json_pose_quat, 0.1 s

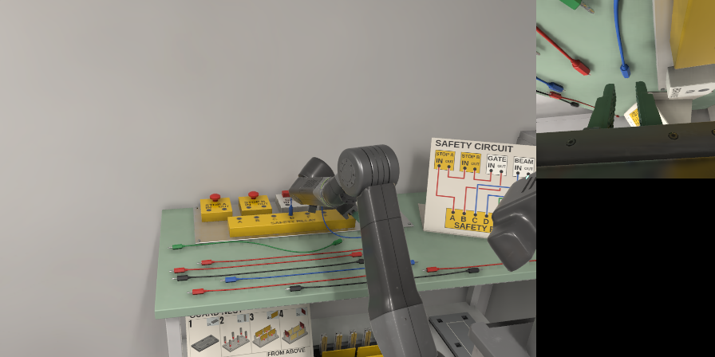R 611 -107 899, -13 -70 -71, 98 -18 -1, 23. Base. Camera -498 411 1575, 89 -17 -41, -18 -98 2
{"arm": {"position": [0.611, -0.107, 0.899], "rotation": [0.244, 0.709, 0.592, -0.297], "gripper": 0.023}, "base": [0.000, 0.000, 0.000]}

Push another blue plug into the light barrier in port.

{"arm": {"position": [0.610, -0.112, 0.895], "rotation": [0.245, 0.706, 0.595, -0.296]}, "base": [0.000, 0.000, 0.001]}
